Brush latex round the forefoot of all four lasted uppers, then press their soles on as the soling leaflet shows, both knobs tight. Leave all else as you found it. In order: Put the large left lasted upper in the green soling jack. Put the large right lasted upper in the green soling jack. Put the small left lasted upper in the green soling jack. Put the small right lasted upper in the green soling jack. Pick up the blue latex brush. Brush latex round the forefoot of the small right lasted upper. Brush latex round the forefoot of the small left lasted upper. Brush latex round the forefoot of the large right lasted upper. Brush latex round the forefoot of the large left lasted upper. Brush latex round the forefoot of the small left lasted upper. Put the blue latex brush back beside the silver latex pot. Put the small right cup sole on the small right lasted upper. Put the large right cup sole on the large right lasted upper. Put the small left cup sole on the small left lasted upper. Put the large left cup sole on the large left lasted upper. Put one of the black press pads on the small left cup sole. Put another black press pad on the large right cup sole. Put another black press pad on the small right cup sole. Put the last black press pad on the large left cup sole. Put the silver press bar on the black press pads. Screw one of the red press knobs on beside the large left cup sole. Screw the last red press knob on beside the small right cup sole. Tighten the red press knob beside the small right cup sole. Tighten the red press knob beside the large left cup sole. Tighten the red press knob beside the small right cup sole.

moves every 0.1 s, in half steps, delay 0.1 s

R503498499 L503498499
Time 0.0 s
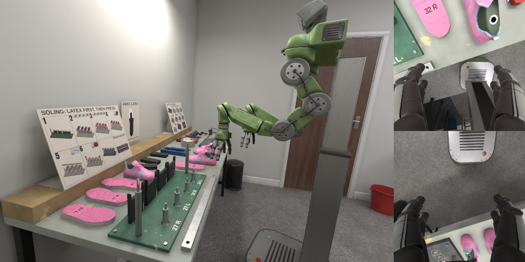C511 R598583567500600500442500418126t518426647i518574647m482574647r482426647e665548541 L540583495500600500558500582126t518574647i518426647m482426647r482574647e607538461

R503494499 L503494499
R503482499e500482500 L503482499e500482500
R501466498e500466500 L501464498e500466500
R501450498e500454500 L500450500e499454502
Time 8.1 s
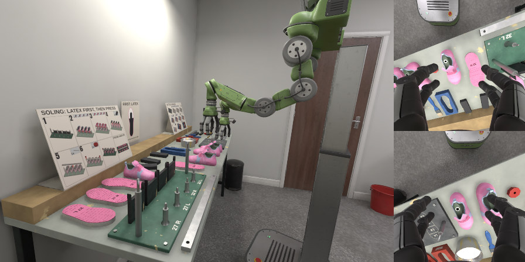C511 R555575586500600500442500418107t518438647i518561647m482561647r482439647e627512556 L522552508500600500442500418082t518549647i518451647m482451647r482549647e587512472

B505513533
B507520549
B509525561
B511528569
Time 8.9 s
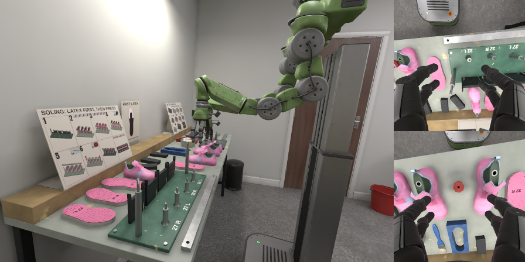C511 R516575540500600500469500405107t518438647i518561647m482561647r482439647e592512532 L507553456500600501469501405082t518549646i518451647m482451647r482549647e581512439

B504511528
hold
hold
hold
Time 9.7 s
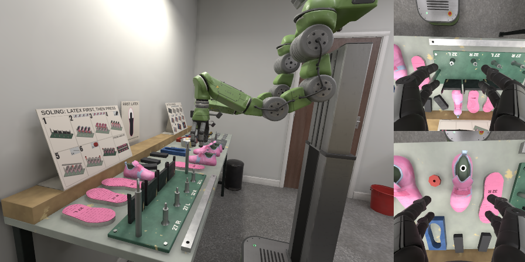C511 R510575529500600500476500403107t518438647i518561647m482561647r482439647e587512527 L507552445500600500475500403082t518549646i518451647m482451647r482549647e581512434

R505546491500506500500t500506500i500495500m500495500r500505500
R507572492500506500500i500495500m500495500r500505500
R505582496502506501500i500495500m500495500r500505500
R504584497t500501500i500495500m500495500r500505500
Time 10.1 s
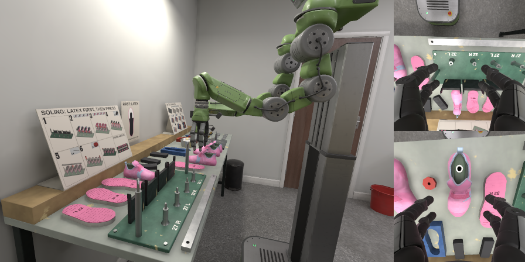C511 R510586527501600500472500404097t518444647i518557647m482556647r482444647e587515527 L507552445500600500475500403082t518549646i518451647m482451647r482549647e581512434

R503576499t500501500i500495500m500495500r500505500
R503560499t500503500i500495500m500495500r500505500
R503544499t500503500i500495500m500495500r500505500
R503522499t500504500i500495500m500495500r500505500
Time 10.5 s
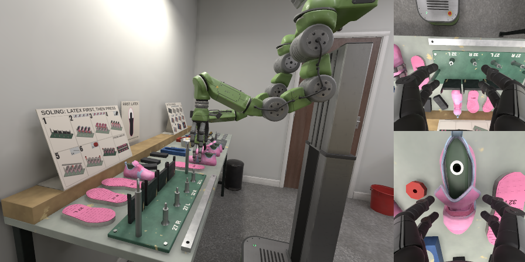C511 R510601527501600501471501404089t518446647i518551646m482551646r482449646e584516526 L507552445500600500475500403082t518549646i518451647m482451647r482549647e581512434

R503506499499502502500t500504500i500495500m500495500r500505500
Rt500504500i500495500m500495500r500505500
R502498501t500504500i500495500m500495500r500505500
Rt500504500i500495500m500495500r500501500
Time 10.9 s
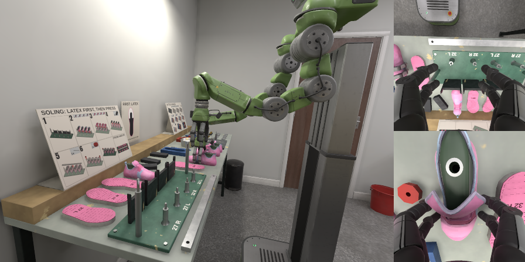C511 R511603527500600500470500405078t518451647i518545646m482545646r482454646e584516526 L507552445500600500475500403082t518549646i518451647m482451647r482549647e581512434

Rt500504500i500495500m500495500r500499500
Rt500504500i500495500m500500501r500499500
Rt500504500i500495500m500501500
Rt500505500i500495500m500501500
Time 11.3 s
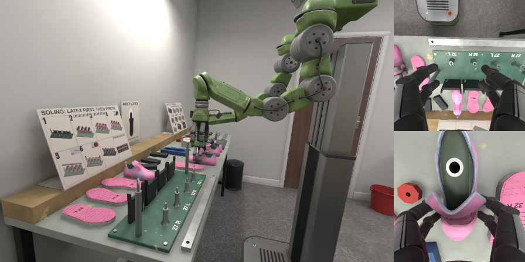C511 R510603527500600500470500405068t518456647i518540646m482543647r482453646e584516526 L507552445500600500475500403082t518549646i518451647m482451647r482549647e581512434

Rt500505500i500501500
Rt500505500i500501500
Rt500505500
Rt500505500
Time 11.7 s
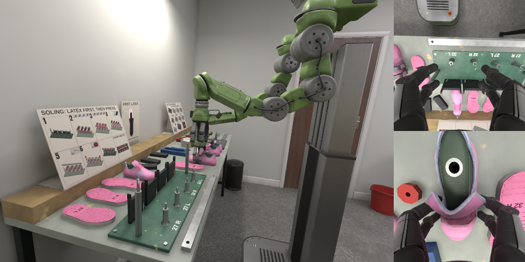C511 R511603527500600500470500405062t518463647i518541647m482544647r482453646e584516526 L507552445500600500475500403082t518549646i518451647m482451647r482549647e581512434

Rt500505500
Rt500504499i500493499m500494499r500507500
Rt500508499i500486499m500486499r500514500
Rt500512497i500480497m500481498r500519498
hold
Ri500483497m500484498
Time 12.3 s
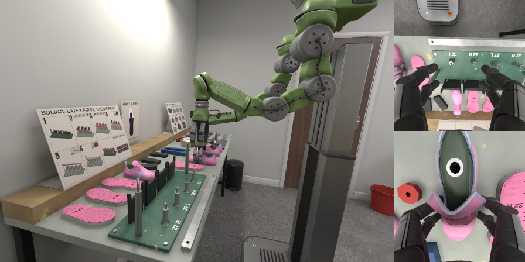C511 R510603527500600500470500405054t518466646i518536646m482539647r482458646e584516526 L507552445500600500475500403082t518549646i518451647m482451647r482549647e581512434

hold
hold
Rm500487498
hold
R503498499
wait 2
R503464499 L509490512514500496500t500501500i500498500m500498500r500502500
R504428500495500502500 L516484525527498492500e505476491
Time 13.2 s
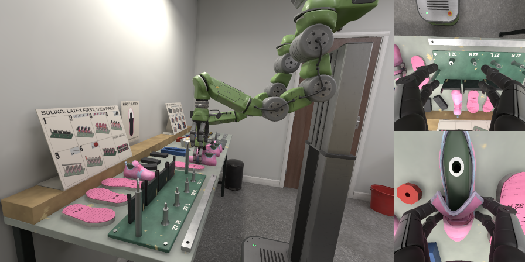C511 R511603527500600500470500405049t518468646i518534646m482536646r482460646e585516526 L507552445500600501475501403082t518549646i518451647m482451647r482549647e581511434

R508400498480498507500t500507499i500488498m500490499r500512499 L523480536540496490500e507472488
R514396496465498510500m500491499 L529480546550496489500
R516404495454498513500 L532478550554496489500
R516420495447498514500 L531480551557496488500
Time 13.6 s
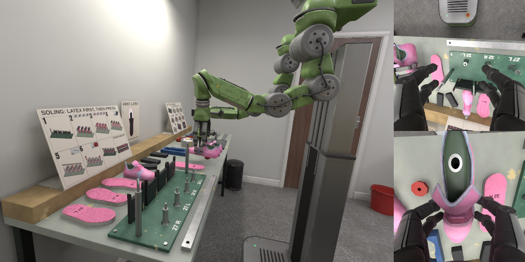C511 R512584526494599484471483406048t518469646i518533646m482535646r482461646e594516530 L512549454507595530479531407084t518550647i518450647m482450647r482550647e583507431

R516430495444498515500 L528482552557496488500
R515432494443498516500i500489498 L527484554557496488500
R516432493443498516500 L528482552557496488500
R516434493444498515500 L531482551557496488500
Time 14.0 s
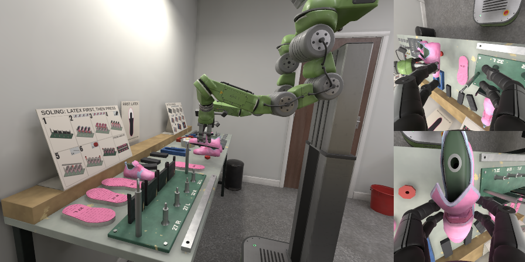C511 R515570524484584448477446419048t518468646i518532646m482535646r482460646e600516536 L517544466512576564485565426084t518550647i518450647m482450647r482550647e587507429

R517434491444496515500 L531482551557496488500
R517434491442496514500i500490498 L530484553558496491500
R517434491442498514500 L530484553558496491500
R514434492443498516500e500496512 L531484551558496491500e523532504
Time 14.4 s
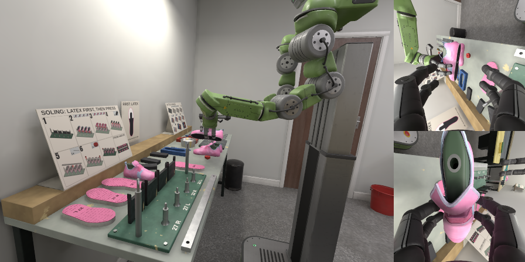C511 R517556521478556420485417446048t518468646i518532646m482535646r482460647e602515540 L523540478514543589493590457084t518550647i518450647m482450647r482550647e592511429

R515436490443498516500e501506514 L530486549553496491500e512520502
R514436487444498515500e498504508 L526488544547496494500e520526504
R511440476448498512500e498506503 L522490535537496495500e512516502
R508448465453498510500e498502499 L519492524527498497500e511518504
